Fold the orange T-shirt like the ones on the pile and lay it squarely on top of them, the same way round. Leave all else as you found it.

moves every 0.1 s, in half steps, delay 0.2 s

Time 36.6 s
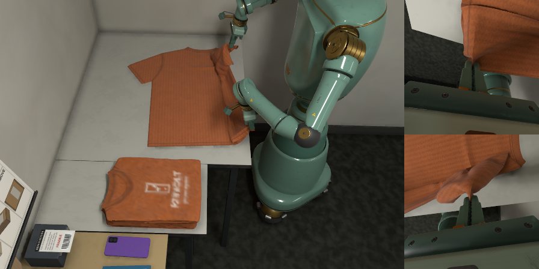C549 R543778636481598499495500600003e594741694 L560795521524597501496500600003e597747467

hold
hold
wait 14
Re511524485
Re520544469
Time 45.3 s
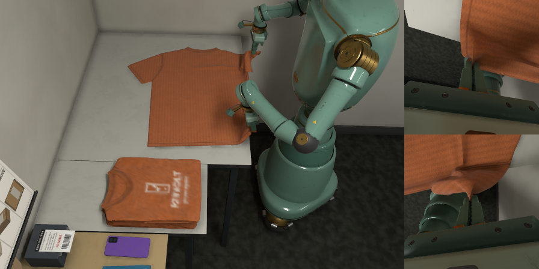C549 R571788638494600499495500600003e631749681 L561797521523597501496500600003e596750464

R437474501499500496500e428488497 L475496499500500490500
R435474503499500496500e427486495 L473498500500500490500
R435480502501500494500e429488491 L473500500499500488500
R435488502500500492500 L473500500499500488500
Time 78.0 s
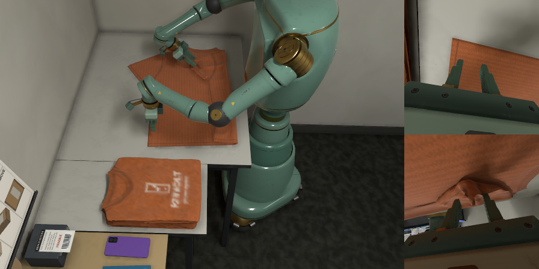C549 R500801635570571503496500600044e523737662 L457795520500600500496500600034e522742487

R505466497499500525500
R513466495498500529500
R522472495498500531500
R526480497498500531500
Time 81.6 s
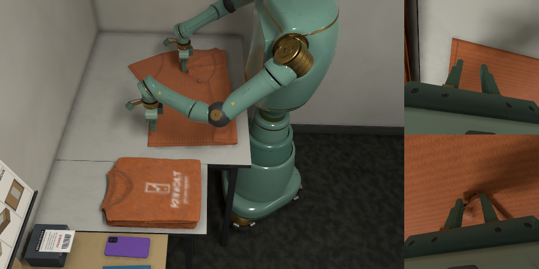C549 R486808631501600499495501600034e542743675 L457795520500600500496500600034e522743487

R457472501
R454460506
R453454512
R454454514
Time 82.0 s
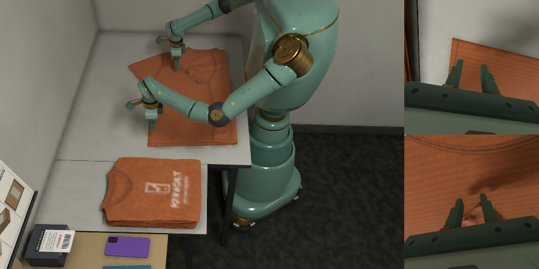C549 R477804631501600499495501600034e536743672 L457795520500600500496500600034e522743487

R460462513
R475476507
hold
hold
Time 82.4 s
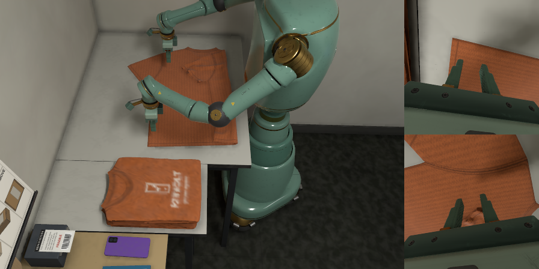C549 R467796634501600499495501600034e530738670 L457795520500600500496500600034e522743487

hold
R503500503 L500498502
R506500509500502500500 L500500508500502500500 B501501503
R511500514 L501500516 B502502507
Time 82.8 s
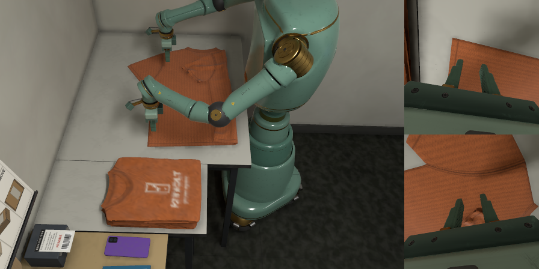C549 R467795634501600499495501600034e529738669 L457795520500600500496500600034e522743487

R515498521500504500500 L501500522500504500500 B503502510
R520498526500506500500 L500498529500506500500 B504503512
R526500535500506500500 L500498537500506500500 B504504515
R529500539500506500500 L501500543500506500500 B504504517
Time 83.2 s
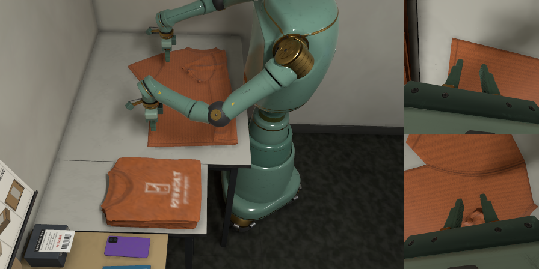C549 R467795634501600499496501600034e529738670 L457795520500600500496500600034e522742487

R531498542500508500500 L502500547500508500500 B505504519
R534500546500508500500 L503498551500508500500 B506505521
R535500548500510498500 L501498553500508500500 B507506522
R537498547500510498500e540486536 L501500551500510502500 B507506523
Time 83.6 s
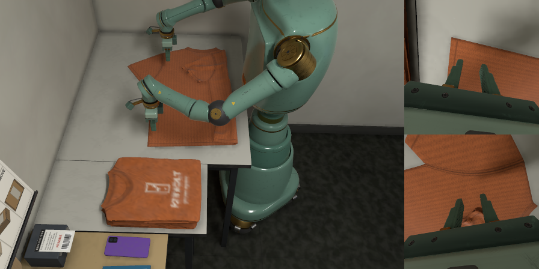C549 R467795634500600499496501600034e528735673 L457795521500600500496500600034e522742488

R537498549500508500500 L501500551500510502500 B506505523
R537500549500508500500 L501498553500508500500 B506505522
R535500548500508500500 L501498553500508500500 B506505521
R530500543500508500500 L500500547500508500500 B506505520
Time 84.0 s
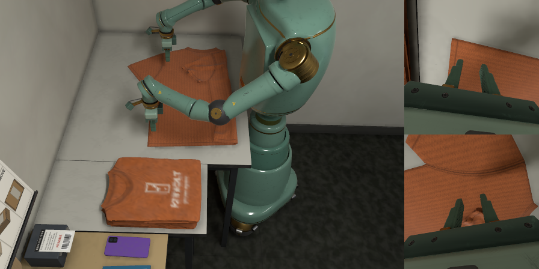C549 R467795634500600499495501600034e526732675 L457795521500600500496500600034e523741488

R528500537500508500500 L500498541500508500500 B505505518
R525498533500506498500 L502498536500506500500 B504504516
R523498530500504498500 L502498530500504502500 B504503513
R515500523500504500500 L501498522500504500500 B503503510
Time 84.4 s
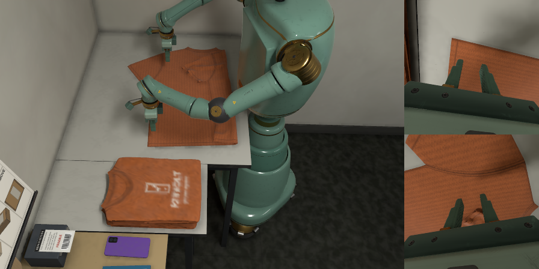C549 R467795634500600499496501600034e524726676 L457795521500600500496500600034e523739489

R509500514 L499500516 B502502507
R508498507500502500500
hold
L502498502
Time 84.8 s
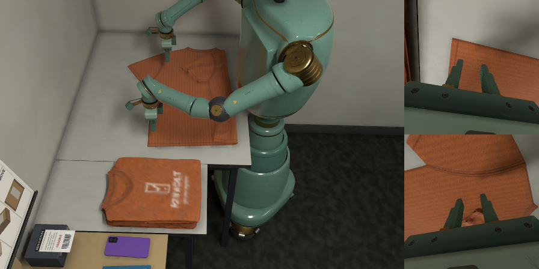C549 R467795634501600499495501600034e522722676 L457795520500600500496500600034e523738490

hold
hold
R496500499500494500500 L502498498500506500500
R490500500502488500500 L501498496500512502500
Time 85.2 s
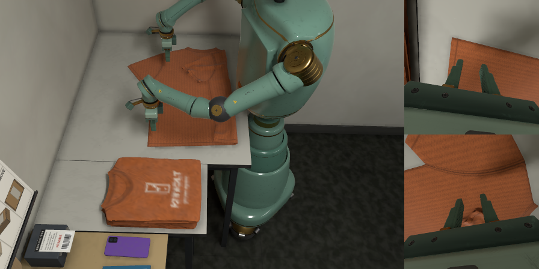C549 R467795634501600499496501600034e522722676 L457795521500600500496500600034e523739490

R484500501502484500500 L501500494500518502500
R482498502500482500500 L500500492500520500500
R480498500500480500500 L502500491500522500500
R478498501500480500500 L502500491500522500500
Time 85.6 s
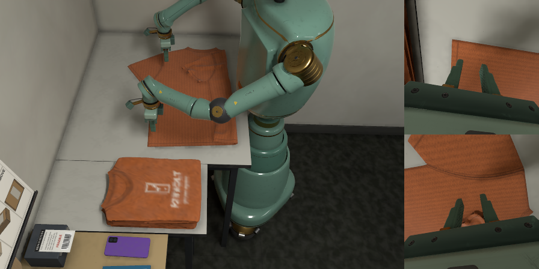C549 R465795634501600500488500599034e521723675 L457795520500600500504500600034e524739488

R477498499500478502500 L502500491500524500500
R475500499500476502500 L500500492500526500500
R474500501500474500500 L502500491500528500500
R474500501500474500500 L502500491500530500500
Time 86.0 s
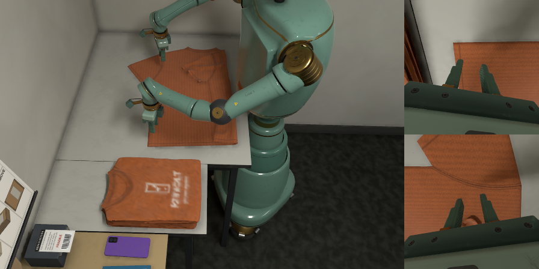C549 R459795634501600499471501596034e519725673 L458795518500600500523500597034e524739487

R474500501500472500500 L502502491500530500500
R473500500500472500500 L500502492500530500500
R471500500500472502500 L502502491500530500500
R469502500500470502500 L502502491500532500500
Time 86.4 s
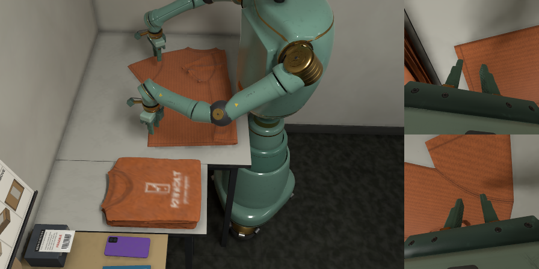C549 R454795634502600499454501589034e515728669 L458795517500600500542500591034e524739485

R470502502500468502500 L502504491500532500500
R472502502500468500500 L500504490500532500500
R471500500500468500500 L502504491500532500500
R471502500502468502500 L503502493500532500500
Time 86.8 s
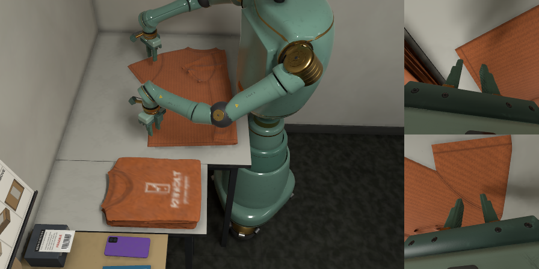C549 R447796635501600500435501576034e512730665 L458796515500600500562500579034e524739484

R471502500502468502500 L501502496500532500500
R474500501500468500500 L501502494500532502500
R474502501500468500500 L501504494500530500500
R473504500500468502500 L503506495500530500500
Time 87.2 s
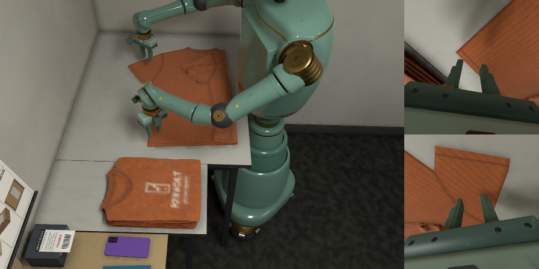C549 R441797635501600501419501558034e507732660 L459797513500600500579500561034e525739483

R476508501500470502500 L502506498500530500500
R478510501500470502500 L501508496500528500500
R478510501500472500500 L501508496500526500500
R477510499500472500500 L501506496500526500500
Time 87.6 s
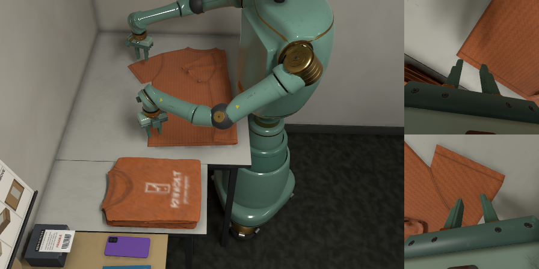C549 R434798635501600500406501534034e504733655 L459799512500600501592500539034e525739482

R480510500500472502500 L501506496500524500500
R482510502500474502500 L501506496500522502500
R484510501500476502500 L502508498500520502500
R484508501500478502500 L502506500500518500500
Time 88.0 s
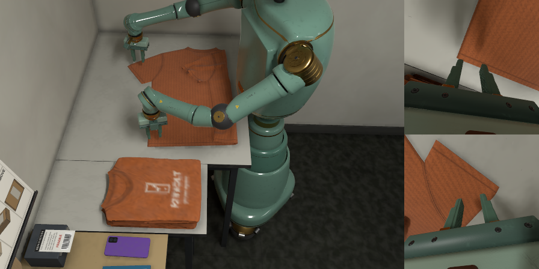C549 R429801635501600501401501514034e500734649 L459800511500600501598500521034e525739482

R485508499500480500500 L500504500500518500500
R490506500500484500500 L500504498500516500500
R494502499
R500500500502498502500
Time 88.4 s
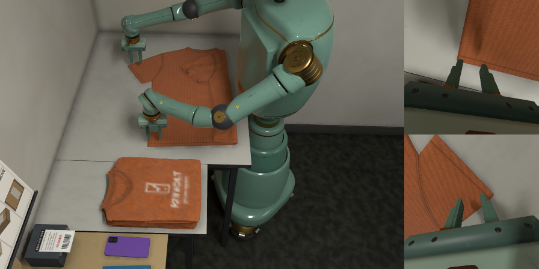C549 R426803635501600500400501497034e497733645 L459802511500600501600500507034e525740481

hold
R500500500500500500500
hold
R500498500
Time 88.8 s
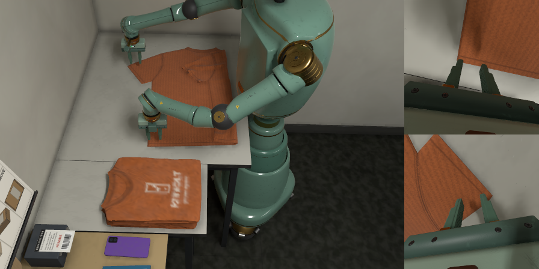C549 R425803635501600501400501495034e496733644 L460802511500600501600500505034e525740481

R502498500
hold
R500504502 L500504500
R497510505 L498512500498502500500
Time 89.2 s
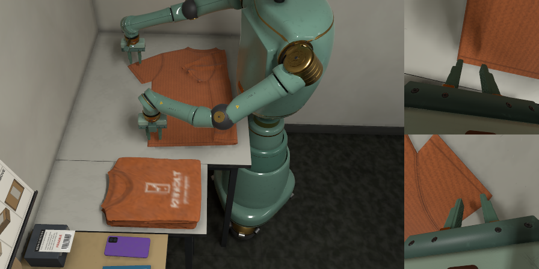C549 R425803635501600501400501495034e496733643 L459802511500600501600500505034e525740481

R493518506 L494520501
R493522506 L494524501
R493522504 L494524501
R495522503 L494522501
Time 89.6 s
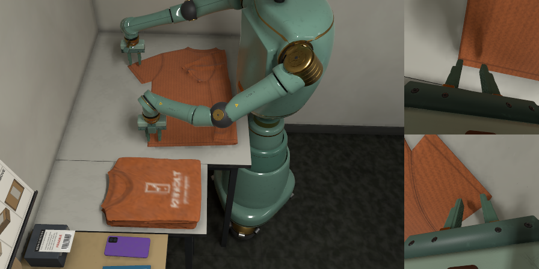C549 R424806636501600501400501495034e495733641 L459805511500600500600500504034e525739483

R497516505 L496514499
L500506500
hold
hold
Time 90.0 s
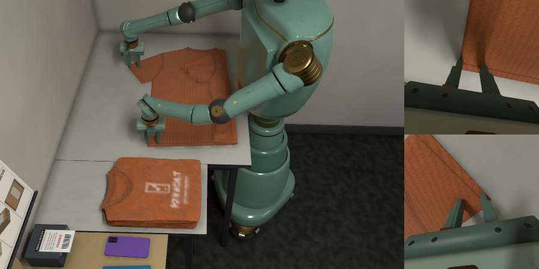C549 R423810636501600501400501495034e493733636 L457809511500600500600500504034e524739487

hold
R500500500 L500500500
R500502500 L500502500
R500504500 L500504500
R502506500 L500506500
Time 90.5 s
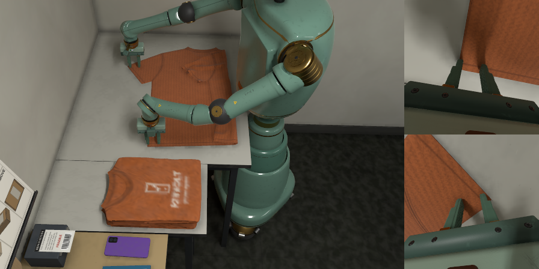C549 R423810636501600501400501495034e493733636 L458810511500600500600500504034e524739487

R502506500 L500506500
R500504500 L502504500
R500504500 L502504500
R500506500 L500506500
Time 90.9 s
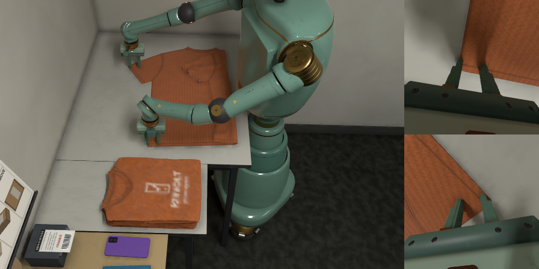C549 R423812636501600501400501495034e492733635 L457811511500600500600500504034e523739488

L500506500
hold
hold
hold
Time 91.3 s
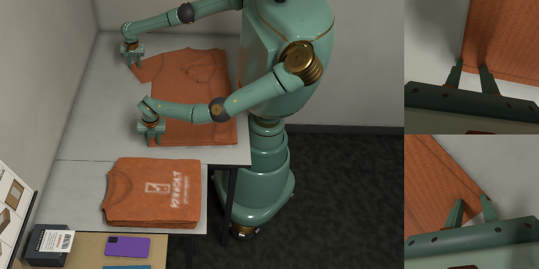C549 R423812636501600501400501495034e491733634 L457811511500600500600500504034e523738489

R502504500500500500496 L502506500500500500495
R504506499 L504506499
R506504501500500500496 L506504501500500500495
hold
R506506501500500500495 L506506499500500500496
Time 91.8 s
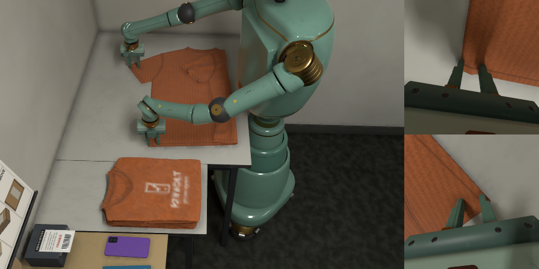C549 R423812636500600501400500495030e492733634 L458811511500600500600500504029e523739488

R508506500 L508506500
R508506500500500498496 L506506501500500500496
R508504500 L506506499
R506506501500500500496 L506506499502500500496
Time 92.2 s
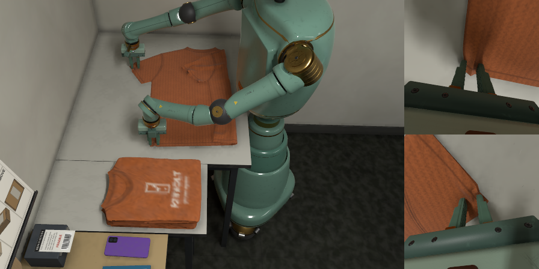C549 R424812636500600501400500495021e493734637 L458811511500600500600500504021e524740487

R507506503 L508506500
R509506502500500498496 L508506500500500500496
R508506500
R506504501500500500497 L506506499500500498497
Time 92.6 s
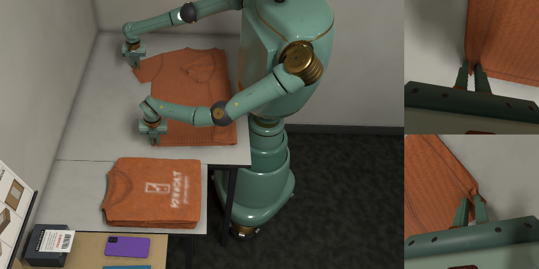C549 R425812636500600501400500495013e495735638 L459811511499600501600501504013e525740486

R508506500 L508506498
R509506502500500498495 L508506498
R509506502 L508506498
R506506501 L508506498
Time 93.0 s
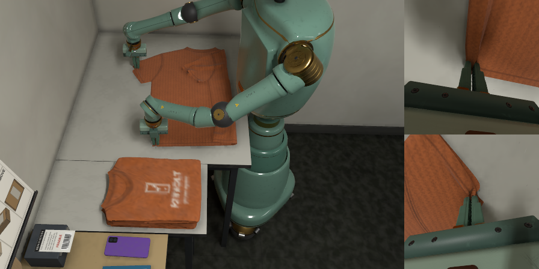C549 R426812636500600501400500495003e496735640 L460811511500600500600500504004e526741485

L506506501500500500490
hold
hold
hold
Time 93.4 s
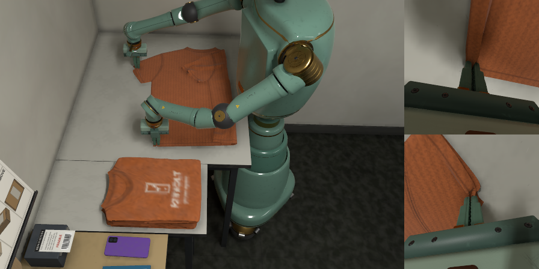C549 R426812636500600500400500495002e496736640 L461811511499600500600501504003e526742484

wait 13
R510492500502500500500 L506498499
R516480499 L508490498500498500500
R518470500500500502500 L508484500500498502500
R518464500 L510482500501500504500
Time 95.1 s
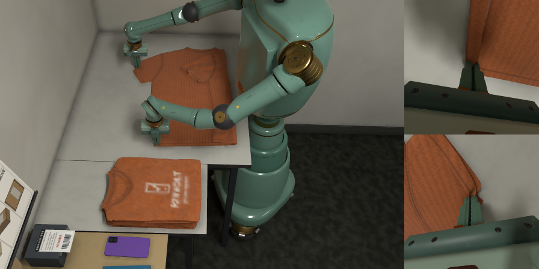C549 R427811636500600501400500495002e497736642 L461811511499600500600501504003e527742484

R522464499498500502500 L511482502501500506500
R525466501 L512484499499500506500
R529466500500500502500 L513484501499500506500
R531468500500500502500 L514486499499500506500
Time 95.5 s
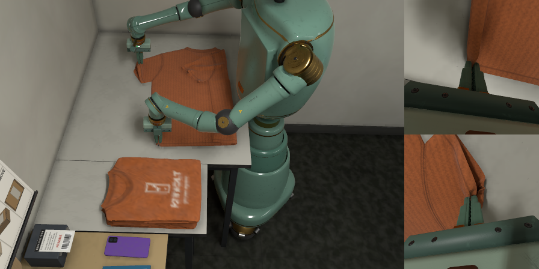C549 R432804636498600501400498495002e502735651 L463807511496600500600504505003e529744479

R529474500498500502500 L514488499499500506500
R524480499 L512492499501500506500
R514490499
L502498500
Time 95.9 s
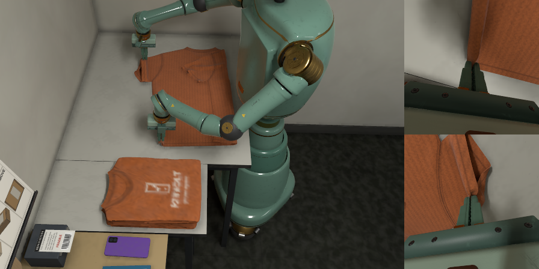C549 R438797637496600501400496495002e508733659 L466804511491600500599509505003e533746475

hold
hold
hold
hold
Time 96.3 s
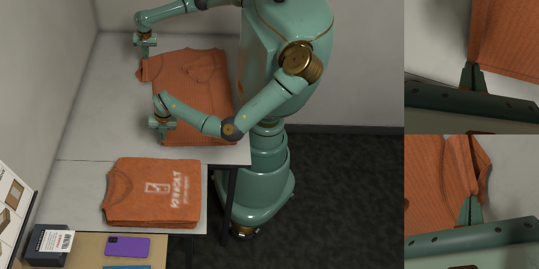C549 R439797637496600501400496495002e509732661 L467804511490600500599510505003e534747474

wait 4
R510488500501502504500 L504498499498500502500
R518476500501502506500 L506494501497500507500
R525470501499500504500 L508492500
R529470502498500502500 L508492500499500506500
R531472502499500504500 L506492499499500506500
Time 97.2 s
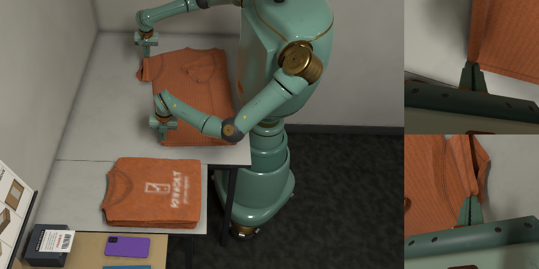C549 R440794637494600502400494496002e511731664 L467804511488599499599512505003e534747473

R535472501499500504500 L508492500500500508500
R537472500499500504500 L510492500500500508500
R541470501501500504500 L512492499500500508500
R543472501499500506500 L513492501500502510500
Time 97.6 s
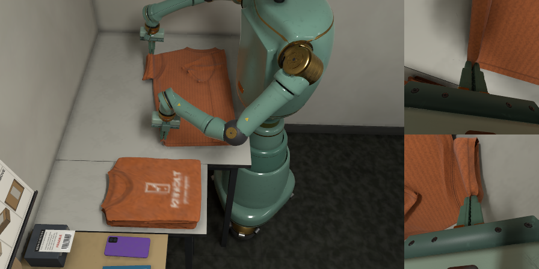C549 R446789637491600501401491496002e516725671 L468802511484599499599516505003e537749470

R547474502499500506500 L511494502500502510500
R553478501499500504500 L512496499500500510500
R555482501499500504500 L514496499501500512500
R557484500499500504500 L514496499499500513500
